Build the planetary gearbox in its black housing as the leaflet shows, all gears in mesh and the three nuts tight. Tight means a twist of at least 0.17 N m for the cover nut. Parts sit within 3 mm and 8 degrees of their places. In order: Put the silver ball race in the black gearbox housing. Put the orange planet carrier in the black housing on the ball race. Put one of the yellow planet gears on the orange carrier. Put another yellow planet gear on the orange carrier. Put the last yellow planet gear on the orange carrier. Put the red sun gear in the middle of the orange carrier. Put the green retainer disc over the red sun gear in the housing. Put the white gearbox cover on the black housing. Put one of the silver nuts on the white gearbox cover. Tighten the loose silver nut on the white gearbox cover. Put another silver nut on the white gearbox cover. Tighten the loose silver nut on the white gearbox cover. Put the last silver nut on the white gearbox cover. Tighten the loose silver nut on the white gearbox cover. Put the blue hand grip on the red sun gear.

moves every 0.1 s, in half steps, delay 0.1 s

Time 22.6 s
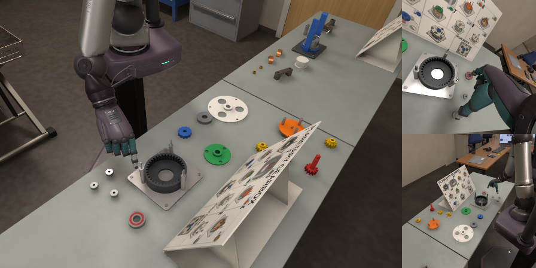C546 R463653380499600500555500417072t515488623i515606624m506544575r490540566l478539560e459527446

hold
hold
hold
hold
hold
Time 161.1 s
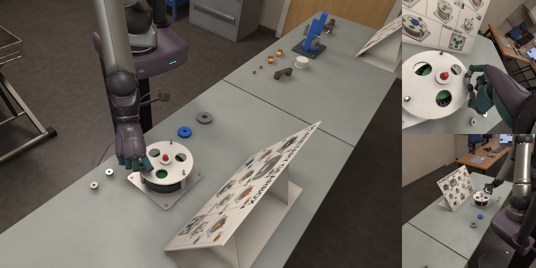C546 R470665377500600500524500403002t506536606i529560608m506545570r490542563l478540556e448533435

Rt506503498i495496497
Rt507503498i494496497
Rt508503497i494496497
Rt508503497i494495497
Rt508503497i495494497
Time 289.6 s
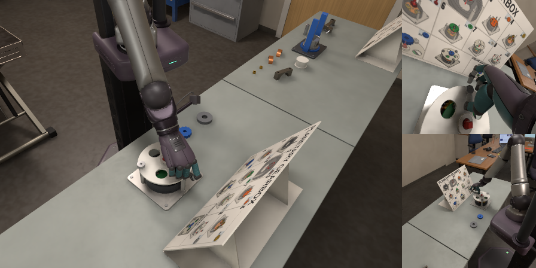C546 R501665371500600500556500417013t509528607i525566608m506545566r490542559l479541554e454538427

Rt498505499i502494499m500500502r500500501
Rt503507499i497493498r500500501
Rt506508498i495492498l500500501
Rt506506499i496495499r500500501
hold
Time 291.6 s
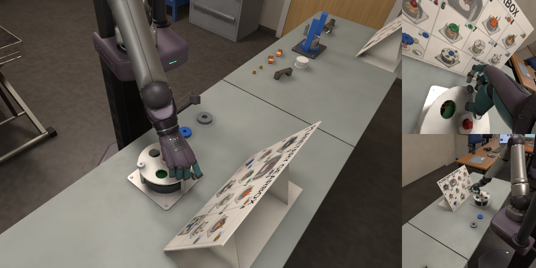C546 R501665371500600500556500417012t507528607i528565609m506545569r490542561l478541556e455538427

Rt501507499i498493499
Rt505509498i495492498
Rt507507499
hold
Ri497496498
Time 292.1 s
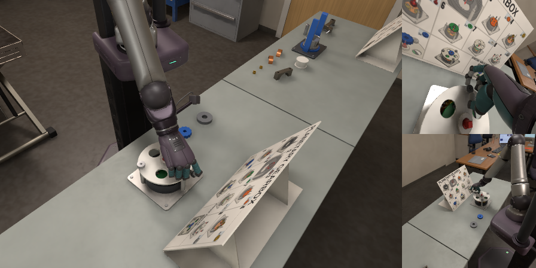C546 R501665371500600500556500417004t506533607i527559608m506545569r490542561l478541556e454538427

Rt507505498i496497498
Rt507504497i495497497
Rt509504497i495497498
Ri495495497
Rt507505496i496495497
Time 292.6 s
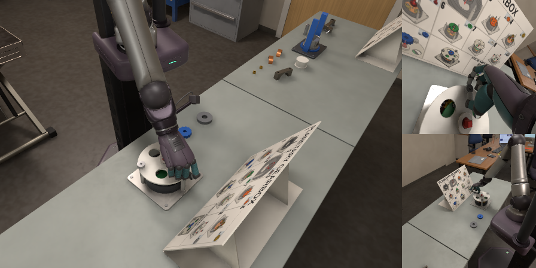C546 R501665371500600500556500417007t512532608i522562609m506545569r490542561l478541556e454538427

Rt506505496i497494497
Rt503499499i498500500
Rt502498499i499502500
Rt501497499i500505500
Rt499498499i502504499
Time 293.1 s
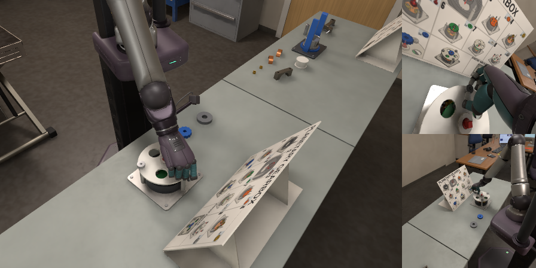C546 R501665371500600500556500417011t517529607i517564609m506545569r490542561l478541556e454538427

Rt494500500i506501500
Rt490502500i510497500
Rt489503500i511495500
Rt493504499i507495499
Rt499506499i501494499
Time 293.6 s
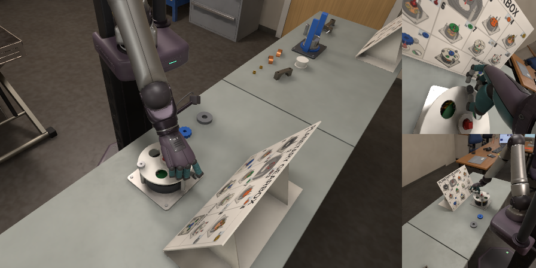C546 R501665371500600500556500417010t506529607i530563608m506545569r490542561l478541556e455538427

Rt504508499i496493499
Rt505509498i495492498
Rt506506499i496496499
hold
Rt507505498i496497498
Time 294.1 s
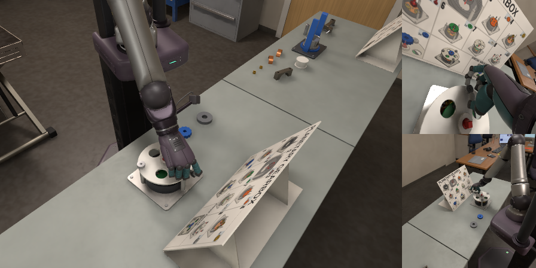C546 R501665371500600500556500417004t506533607i527558608m506545569r490542561l478541556e454538427

Rt507505497i496497497
Rt508504497i495497497
Rt508504497i495496497
Rt508505497i496495497
Ri497494497
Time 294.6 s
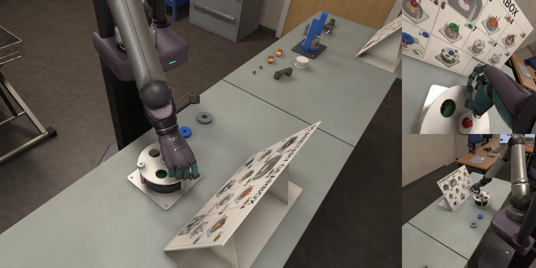C546 R501665371500600500556500417008t513531608i521563609m506545569r490542561l478541556e454538427

Rt505506496
Rt502499499i499501500
Rt501498499i499504500
Rt499498499i500505500
Rt496499499i504503499
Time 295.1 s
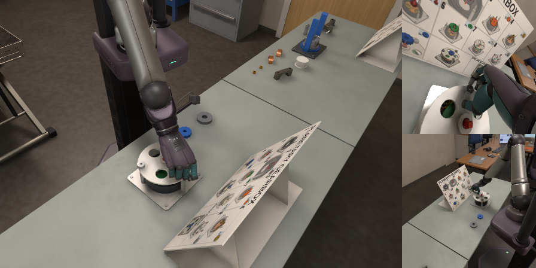C546 R501665371500600500556500417012t517528607i518565609m506545569r490542561l478541556e454538427

Rt491501500i509499500
Rt488502500i511496500
Rt490504500i508495500
Rt497505499i503494499
Rt503507499i498493499
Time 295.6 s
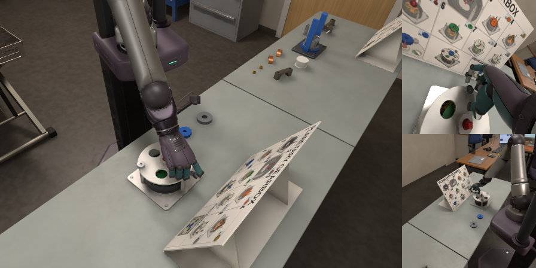C546 R501665371500600500556500417009t504530607i530563608m506545569r490542561l478541556e455538427

Rt505508498i495492498
Rt506507498
hold
Rt506505498i496497498
Rt507505498
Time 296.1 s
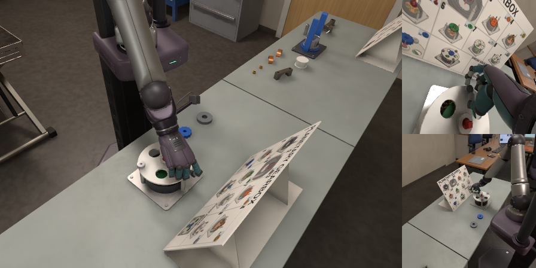C546 R501665371500600500556500417004t506533607i528558608m506545569r490542561l478541556e454538427

Rt508504497i495497497
Rt508504497i495496497
Rt508505496i495496497
Rt507505496i496495497
Rt506505496
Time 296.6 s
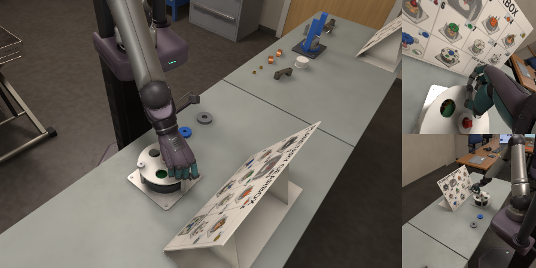C546 R501665371500600500556500417008t514531608i520563609m506545569r490542561l478541556e454538427

Rt503499499i498500499
Rt501498499i499503499
Rt501497499i500504500
Rt498498499i502503500
Rt493500499i507501500
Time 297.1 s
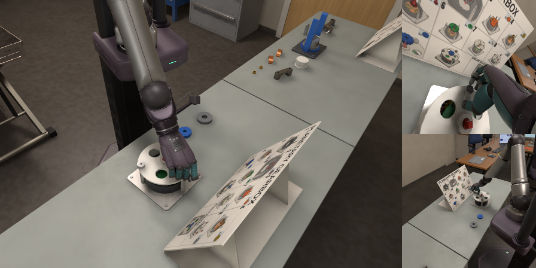C546 R501665371500600500556500417013t517528607i518566608m506545569r490542561l478541556e454538427

Rt489502500i510497500
Rt489504500i510495500
Rt494505500i505495500
Rt500506499i500494499
Rt505508499i496493498
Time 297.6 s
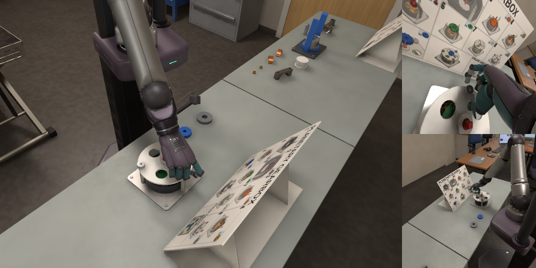C546 R501665371500600500556500417007t504531607i530562608m506545569r490542561l478541556e455538427

Rt506508498i496493498
Rt506506499i497496499
Rt506505498i496496498
Rt507505498i496497498
Rt508505497i496497497
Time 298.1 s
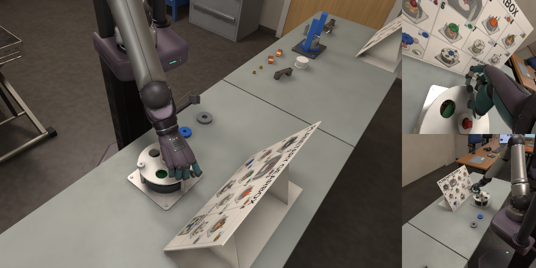C546 R501665371500600500556500417004t507533607i527559608m506545569r490542561l478541556e454538427

Rt508504497i495496497
Rt509504496i495496497
Ri495495497
Rt507505496
Rt504505497
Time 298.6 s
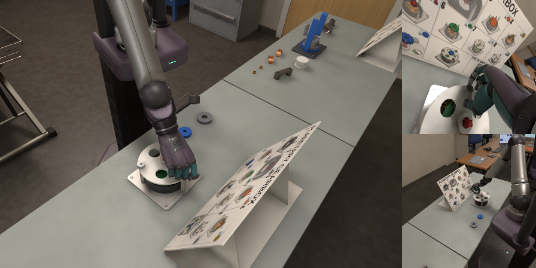C546 R501665371500600500556500417008t515531607i519563609m506545569r490542561l478541556e454538427

Rt501499499i499502500
Rt500497499i499504500
Rt499498499i501504500
Rt495499500i505502500
Rt490501500i509499500
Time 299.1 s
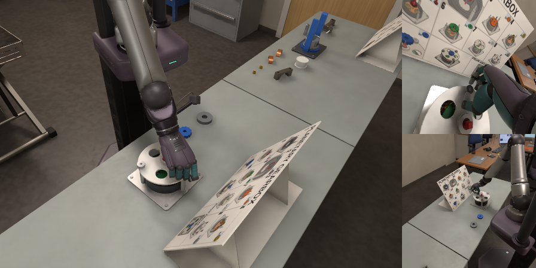C546 R501665371500600500556500417013t517527607i519566608m506545569r490542561l478541556e454538427

Rt488503500i511496500
Rt491504499i507495499
Rt498506499i502494499
Rt503507499i497493499
Rt506508498i495492498
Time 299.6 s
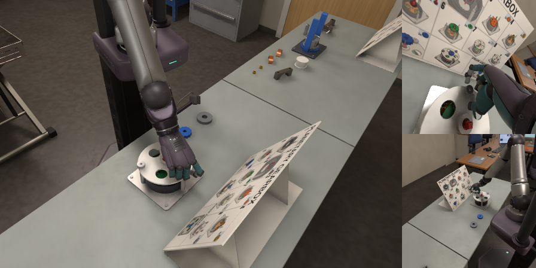C546 R501665371500600500556500417006t504532606i530560608m506545569r490542561l478541556e455538427

Rt506506499
Ri497496498
Rt506505498i496497498
Rt507505498
Rt508504497i495497497
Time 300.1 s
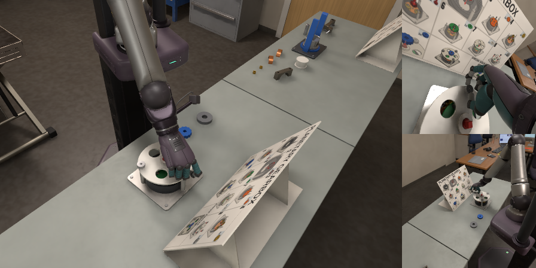C546 R501665371500600500556500417005t507533608i526560609m506545569r490542561l478541556e454538427

Rt509504497i495496497
Rt508505496i495495497
Rt507505496i496494497
Ri498494497
Rt502499499i499500499
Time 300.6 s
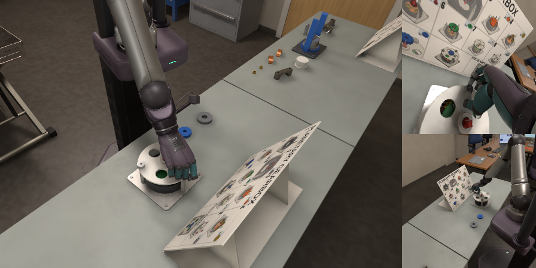C546 R501665371500600500556500417008t516531607i518563609m506545569r490542561l478541556e454538427

Rt501498499i500504500
Rt501497499
Rt497499499i503503500
Rt492500500i508500500
Rt489502500i511497500
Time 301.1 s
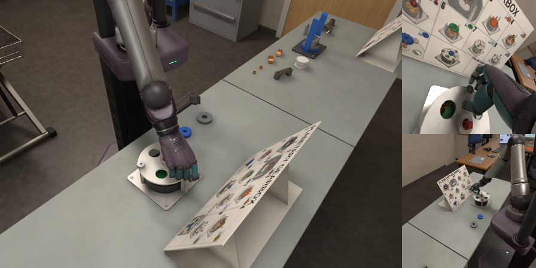C546 R501665371500600500556500417014t515527607i520567609m506545569r490542561l478541556e454538427

Rt489503500i509495500
Rt495505499i504495499
Rt501507499i498493498
Rt506508499i496492498
Rt507507499i496494498
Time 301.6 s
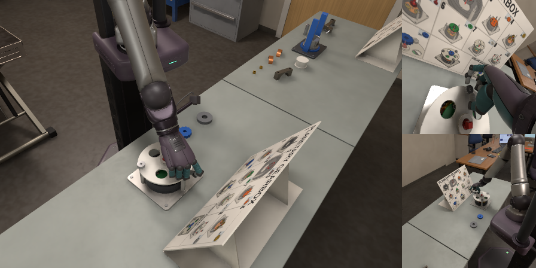C546 R501665371500600500556500417005t505532606i528559607m506545569r490542561l478541556e455538427

hold
Rt506505498i496497498
Rt507505498i496497498
Rt508505497i496497498
Rt508504497i495496498
